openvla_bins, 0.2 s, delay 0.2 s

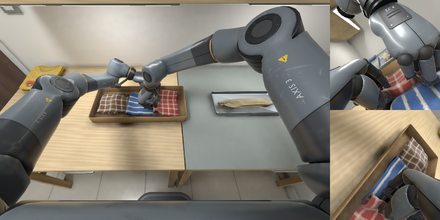R -57 -20 698, 41 42 81, -91 20 35, 2, tips 16 38 123, 24 56 124, 6 57 124, -14 43 57. L -56 -96 748, 41 59 70, -91 20 36, 2, tips 17 -40 122, 25 -60 125, 6 -57 124, -14 -43 56. Base. Head 0 54. Camera 608, 0 -58 -81

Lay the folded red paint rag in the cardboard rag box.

127 128 128 128 122 133 34 126 109 134 129 140 131 128 139 132 128 126 132 127 128 127 128 122 132 41 126 148 135 129 117 131 128 118 132 128 129 133 128 128 128 128 128
